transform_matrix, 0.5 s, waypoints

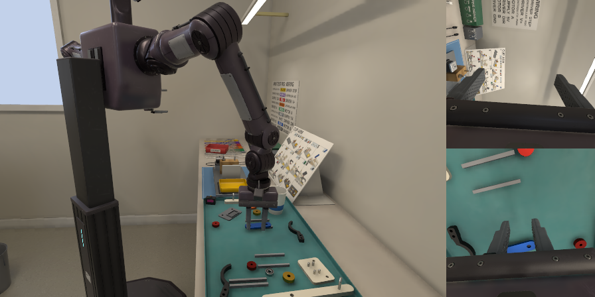R 150 -549 930, 1 1 -100, -64 77 0, 34. L 429 303 1242, 71 -71 0, 0 0 100, 110. Base. Camera -413 -919 1349, 72 65 -26, 67 -74 2
right matrix: -0.770 -0.638 0.006 0.150 -0.638 0.770 0.005 -0.549 -0.008 0.001 -1.000 0.930; gripper: 0.034
left matrix: 0.708 0.002 0.706 0.429 0.706 0.002 -0.708 0.303 -0.003 1.000 0.001 1.242; gripper: 0.110
base: 0.000 0.000 0.000

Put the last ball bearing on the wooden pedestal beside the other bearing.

right matrix: -0.844 -0.536 0.004 0.076 -0.536 0.844 0.002 -0.645 -0.004 -0.001 -1.000 0.901
left matrix: 0.708 0.002 0.706 0.429 0.706 0.004 -0.708 0.303 -0.004 1.000 0.001 1.241
